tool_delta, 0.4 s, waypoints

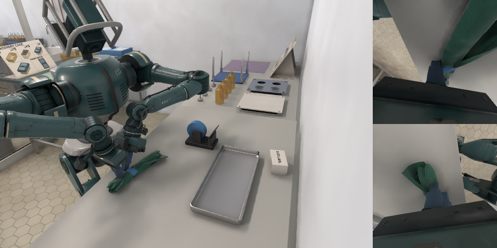R -256 530 641, 12 97 21, -83 -2 55, 0. L -248 541 687, -27 89 -38, 82 0 -58, 0. Base. Camera 1440, -2 48 88, 100 5 0

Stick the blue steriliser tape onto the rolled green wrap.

R500500502500500500502 L500504501500500500502
